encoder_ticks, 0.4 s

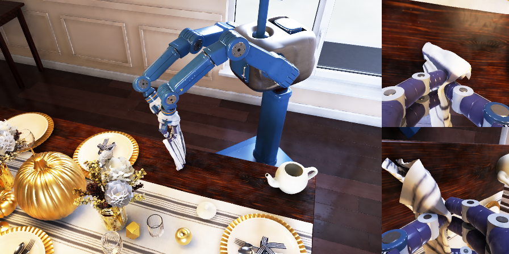R joints 112 -20 42 45 -86 -131, 589 95 214, -38 52 -76, -61 48 63, 0, tips 0 -5 147, 12 8 148, -12 8 148. L joints 133 -8 74 7 -56 140, 640 163 215, 3 -2 -100, 75 -67 3, 0, tips 0 6 147, 12 -7 148, -12 -7 148. Torso joints 704. Camera 1003 1125 1220, -32 -66 -68, -89 46 -2
3325,1820,2529,2559,1075,557,0,0,-5,147,12,8,148,-12,8,148,3560,1963,2895,2131,1414,3639,0,0,6,147,12,-7,148,-12,-7,148,704

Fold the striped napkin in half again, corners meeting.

3306,1839,2498,2490,1119,551,0,0,11,139,12,-5,142,-12,-5,142,3508,1935,2830,2148,1447,3654,0,0,-12,138,12,7,141,-12,7,141,704
